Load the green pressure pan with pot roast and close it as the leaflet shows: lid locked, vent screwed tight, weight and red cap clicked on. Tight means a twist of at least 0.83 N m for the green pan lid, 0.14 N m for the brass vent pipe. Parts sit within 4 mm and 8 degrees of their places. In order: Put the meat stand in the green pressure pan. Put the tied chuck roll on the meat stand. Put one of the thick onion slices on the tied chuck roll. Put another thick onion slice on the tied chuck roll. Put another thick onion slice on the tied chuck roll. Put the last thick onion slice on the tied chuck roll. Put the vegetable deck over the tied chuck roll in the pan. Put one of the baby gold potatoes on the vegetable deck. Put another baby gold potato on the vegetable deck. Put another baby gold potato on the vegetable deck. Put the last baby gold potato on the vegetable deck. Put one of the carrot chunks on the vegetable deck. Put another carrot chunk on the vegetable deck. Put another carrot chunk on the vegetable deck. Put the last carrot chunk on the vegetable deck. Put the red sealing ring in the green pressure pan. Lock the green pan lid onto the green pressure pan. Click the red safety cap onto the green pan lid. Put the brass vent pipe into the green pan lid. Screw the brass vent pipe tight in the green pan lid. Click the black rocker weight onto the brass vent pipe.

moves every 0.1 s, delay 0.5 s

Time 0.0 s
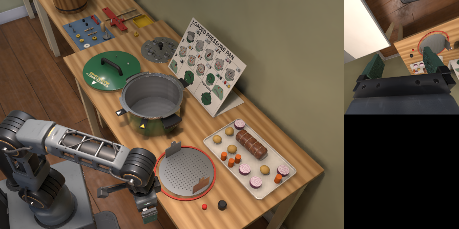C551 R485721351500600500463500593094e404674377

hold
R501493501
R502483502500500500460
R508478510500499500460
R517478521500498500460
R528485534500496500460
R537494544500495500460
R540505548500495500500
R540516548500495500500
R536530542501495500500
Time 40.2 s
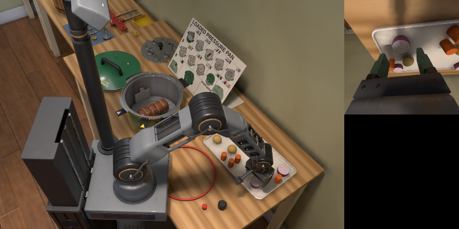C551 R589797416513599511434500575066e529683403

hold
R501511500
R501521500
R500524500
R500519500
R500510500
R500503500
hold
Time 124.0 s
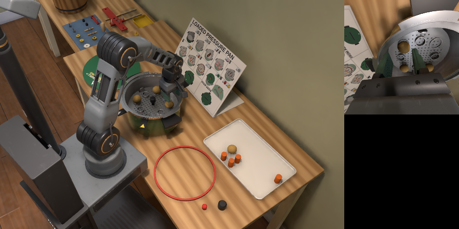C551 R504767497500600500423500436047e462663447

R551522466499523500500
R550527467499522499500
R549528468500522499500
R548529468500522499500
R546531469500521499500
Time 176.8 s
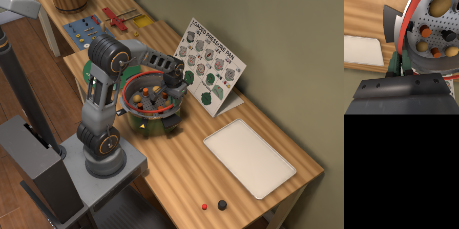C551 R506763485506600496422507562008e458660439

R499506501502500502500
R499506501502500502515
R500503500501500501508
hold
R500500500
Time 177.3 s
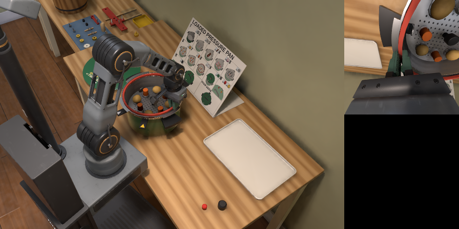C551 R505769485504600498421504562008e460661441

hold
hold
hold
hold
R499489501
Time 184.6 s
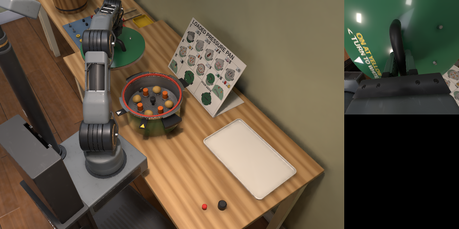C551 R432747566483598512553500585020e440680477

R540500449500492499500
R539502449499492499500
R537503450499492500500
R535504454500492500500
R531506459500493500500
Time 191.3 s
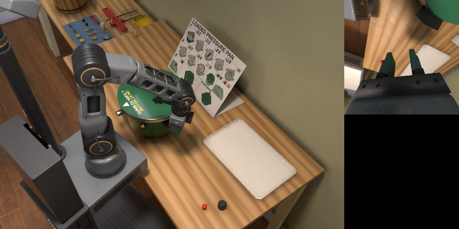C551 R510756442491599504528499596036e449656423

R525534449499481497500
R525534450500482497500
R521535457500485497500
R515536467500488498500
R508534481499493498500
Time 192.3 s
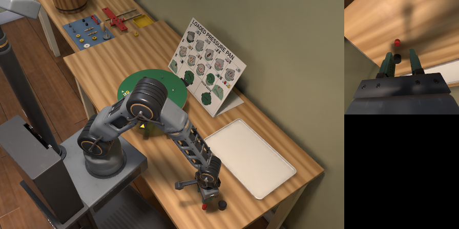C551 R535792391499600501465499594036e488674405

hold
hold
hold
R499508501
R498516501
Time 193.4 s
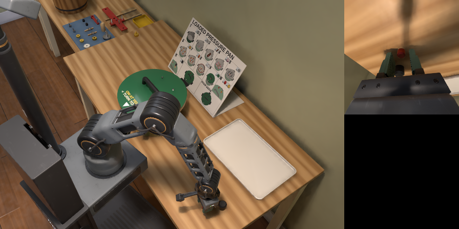C551 R535806389500600500463500593036e496682402

R500501500
R500501500500500500500
hold
hold
hold
hold
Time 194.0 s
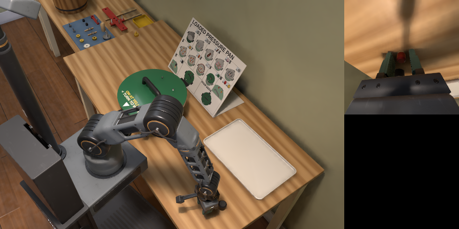C551 R536809389500600500463500593036e498684401

hold
hold
hold
hold
hold
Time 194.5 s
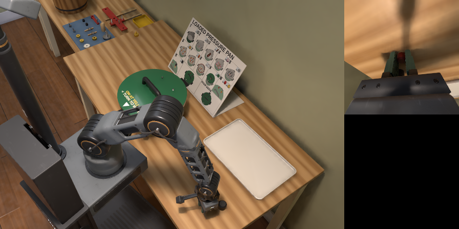C551 R536810389500600500463500593019e498684401

R499489500
R500476500
R500459501
R499447501
R499438502
R499435503
R498436510
R495439519500499501500
R490448532500497501500
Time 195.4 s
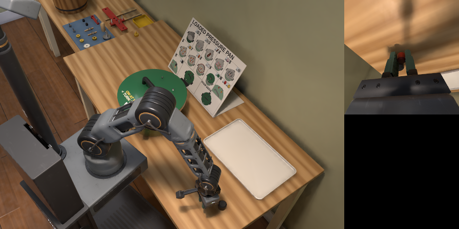C551 R535797389501600500463500593019e492678403

R487457544500496500500
R483470554501496500500
R481482559501496501500
R481492561501496501500
R482498563501495500500
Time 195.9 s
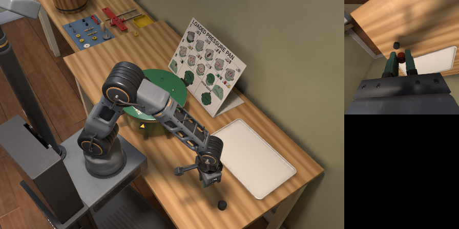C551 R534763395500600500462500592019e471662411

R480501563501495500500
R479502563501495501500
R480501563501495501500
R480501564501496500500
R480503564501496500500
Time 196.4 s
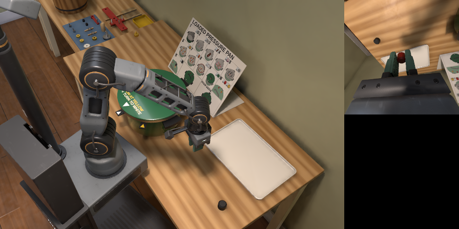C551 R524752425500600500455501589019e454656420

R480504564501495500500
R480504564501495501500
R480504563501495501500
R480505563501496500500
R480505564501496500500
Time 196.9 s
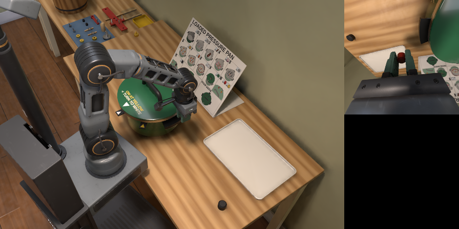C551 R513752459501600500448501585019e450656425

R480505564501495500500
R480504563501495500500
R480504562501495500500
R481505557500496501500
R487511541500497501500
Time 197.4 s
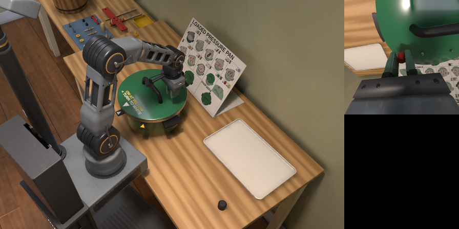C551 R502754492501600500441501580019e455658436

R493515524
R497514511
R499510504
R500505500
hold
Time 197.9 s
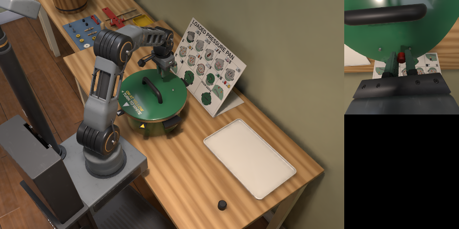C551 R492756523500600499434501575019e458666455

R500500499
hold
hold
hold
R501503500
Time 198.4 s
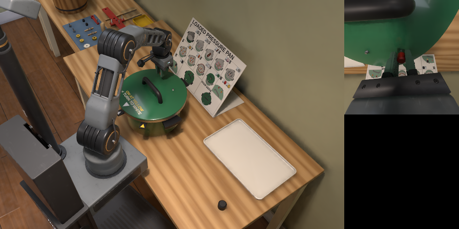C551 R491762527500600500434500575019e459670461

R501506499
R501507499
R500506499
R500506500
R501507500
R501507500
R500508500
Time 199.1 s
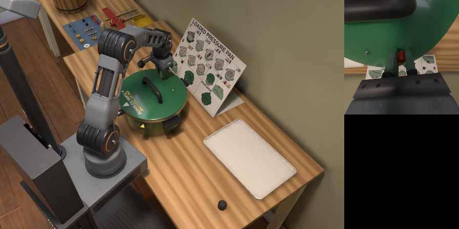C551 R491763527500600500434500575019e460670461

R500508500
R500508500
R501508500500499500500
hold
hold
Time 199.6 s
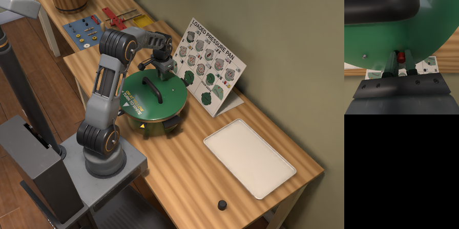C551 R491767527500600500434500575019e461671463

R501504500
R501501500
R501500500
R501500500500500500515
hold
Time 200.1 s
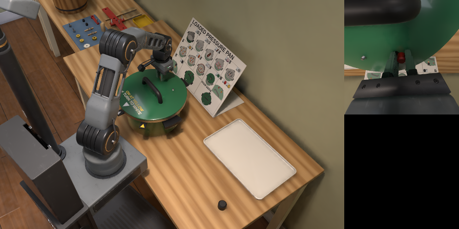C551 R491767527500600501433500574019e461671463

hold
hold
hold
hold
hold
hold
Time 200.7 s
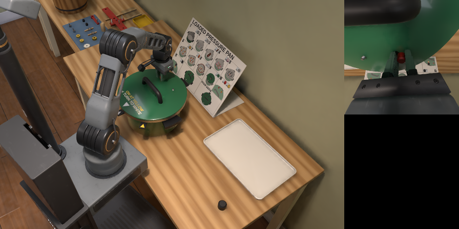C551 R491767527500600500433500574019e461671463

R500491500
R500479500
R501465499
R503454499500501500500
R511453497500503500500
R520459495500504500500
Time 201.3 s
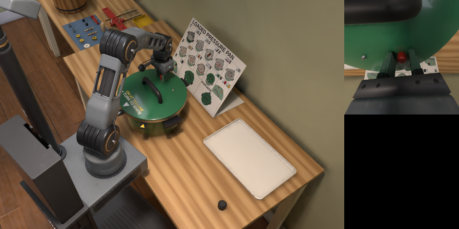C551 R491767527500600500433500574034e461671463

R531475493499506500500
R536489493499507500500
R530498494500506500500
R520501496500504500500
R509501498
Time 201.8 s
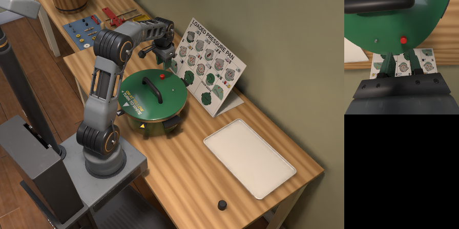C551 R495746526500600501435500576034e458666456

hold
R500500500
hold
hold
B493500507
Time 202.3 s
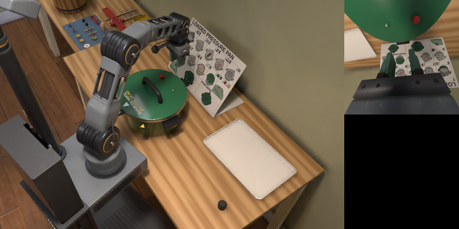C551 R509741523500600500443500582034e463667455

B482500518
B469499532
R498499499 B457498544
R498500500 B448497553
B442497557
B438497560
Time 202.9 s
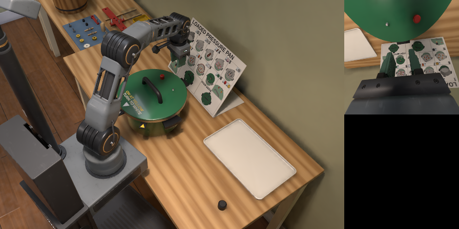C551 R508742523500600500442500582034e463668455

B436496562
B438496561
R500500500 B443497554
B451498545
B461498537
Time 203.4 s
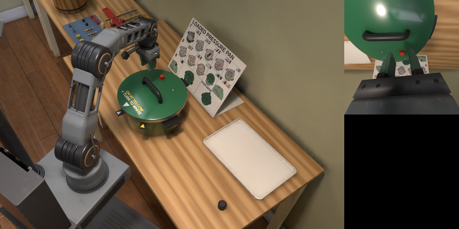C551 R473742516500600500430500571034e440668441

B473499526
R502501501 B485500513
B499500506
B512500513
B525500528
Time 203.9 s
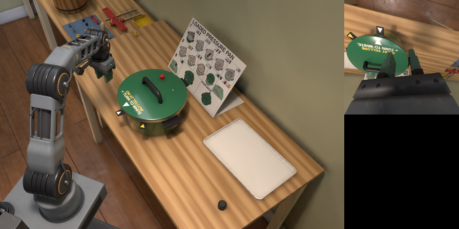C551 R430741497500600500416500554034e414668417

B536501543
B545502556
R499501501 B553503564
R498500500 B560504569
B565504574
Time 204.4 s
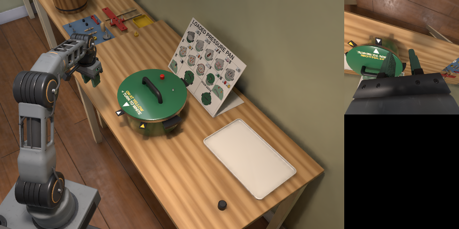C551 R421741493500600500413500549034e409668413

B567505576
B566505576
B563504571
B558504564
B552503559
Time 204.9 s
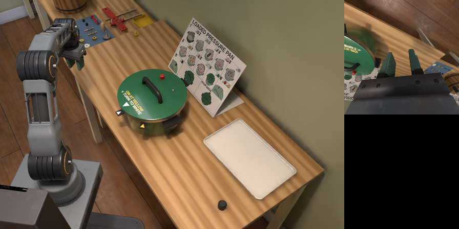C551 R397741519500600500405500531034e402668438

B543502548
R501499499 B533502535
B521501523
B510501509
R502499499 B507501496
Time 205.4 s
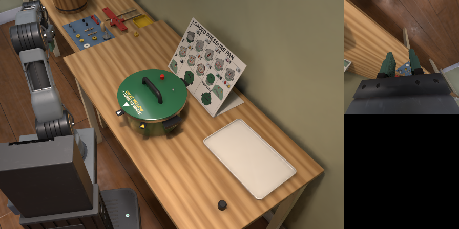C551 R359742547500600500400500504034e386668470

B515501486
B527500474
B538499462
R501501502 B548498452
B556498447
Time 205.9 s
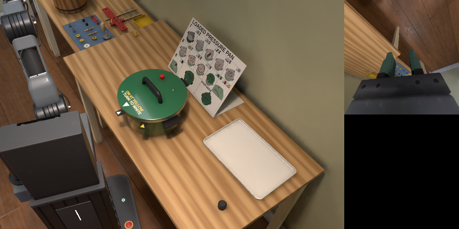C551 R340742556500600500400500492034e376668483

B561497443
B564497439
R501499500 B566496438
R501500501 B564496440
B561496444
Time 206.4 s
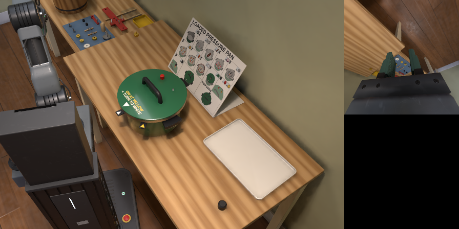C551 R349741577500600500400500502034e377668501

B555497451
B547498459
B536498468
R499499498 B525499478
B513499490
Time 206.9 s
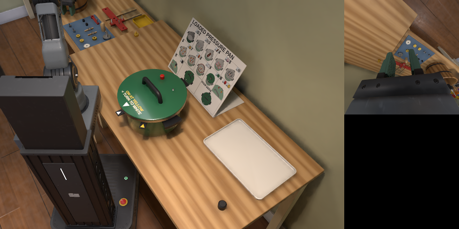C551 R375742618500600500403500523034e386668537

R498499498
hold
hold
hold
R501490500 B500500500
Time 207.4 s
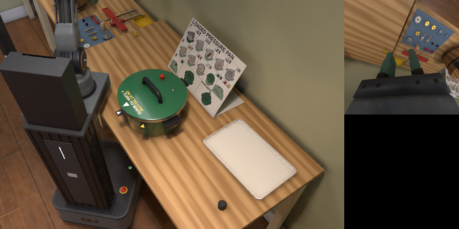C551 R398742642500600500407500537034e397668560

R504480501500498500510
R517476506500492500500
R531479511500486500500
R545491517500481500500
R552505520500477500500
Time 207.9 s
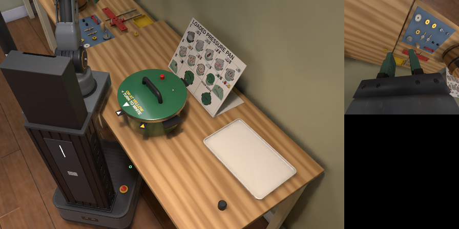C551 R398742642500600500407500537034e397668561

R547526518500479500500
R538543514500483500500
R530552511500486499500
R527556511500488499500
R527558510500488500500
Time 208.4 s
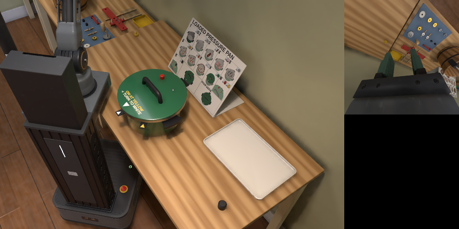C551 R410732647500600500402500519044e401669563

R527558509501488500500
R527558509501488499500
R526557510501489499500
R522558508500490500500
R517555506500492500500
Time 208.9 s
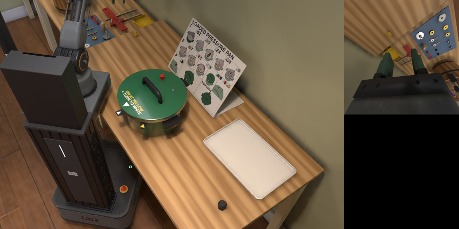C551 R430754654500600499401500488044e411682575

R509543503
R503530501501499499500
R500519500
R499511501
hold
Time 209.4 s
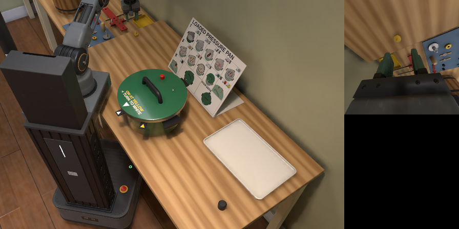C551 R444784659500600499406499467044e419701586

R500501500
hold
hold
hold
R501511501
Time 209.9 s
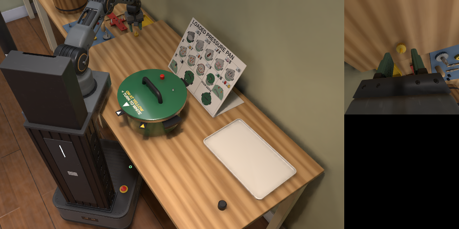C551 R447800660500600500407500463044e421711589

R502521501
R501524500
R501519500
R500512500
hold
hold
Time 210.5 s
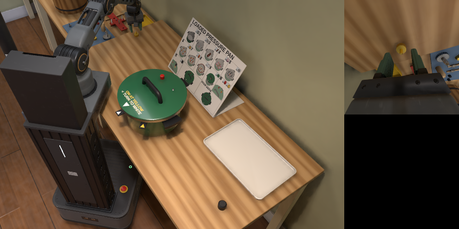C551 R447801660500600500407500463044e422712590

R500499500500500500460
R500500500500500500460
R500501500500500500460
hold
R500500500500500500461
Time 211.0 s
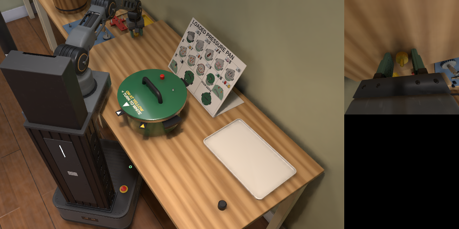C551 R447810661500600500407500463044e422718591

hold
hold
hold
hold
hold
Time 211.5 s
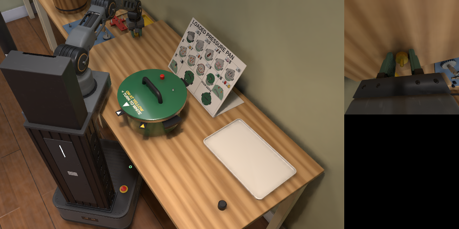C551 R447810661500600500407500463030e422719591

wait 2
R500489500
R500477500
R500460500
R500449499
R500439499
R500438497
R502438493500499501500
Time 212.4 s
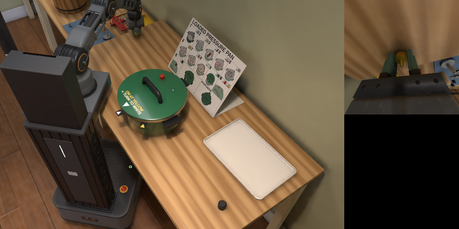C551 R447807661500600500407500463026e422717591

R504440488500498501500
R509445477499496500500
R513451466499494500500
R517462454500493500500
R520474447500492500500
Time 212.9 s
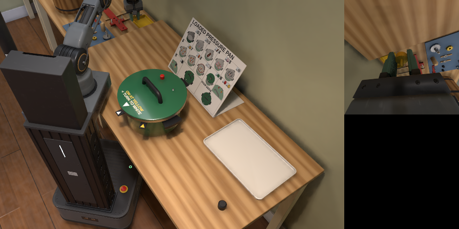C551 R447778660500600500407501463026e420701586

R521487443499491500500
R521496441499491500500
R522500440499491500500
R522501440499491500500
R522501441499491500500
